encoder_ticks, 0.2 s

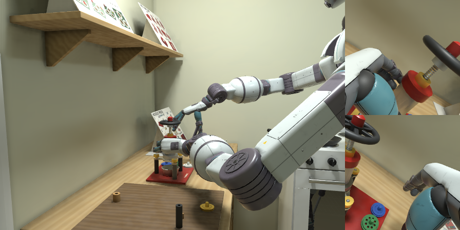R joints 82 65 -75 107 49 -45 41, 756 -314 196, 17 4 -98, 96 22 18, 119, tips 21 -14 152, 30 130 154, 6 130 154. L joints 61 27 -70 97 -14 -38 146, 778 -128 146, 39 -86 -34, -91 -41 -1, 73, tips 21 -11 153, 30 -104 155, 6 -105 154. Torso joints 520. Base. Camera 281 1089 457, 37 -92 -12, -93 -37 -1
2981,2786,1191,3261,2601,1530,2518,119,21,-14,152,30,130,154,6,130,154,2741,2357,1253,3153,1890,1612,3706,73,21,-11,153,30,-104,155,6,-105,154,520,0,0,2048

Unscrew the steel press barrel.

2981,2786,1191,3261,2601,1530,2517,119,21,-13,152,30,130,154,6,130,154,2796,2389,1207,3119,1978,1757,3665,73,21,-12,153,30,-104,155,6,-105,154,520,0,0,2048
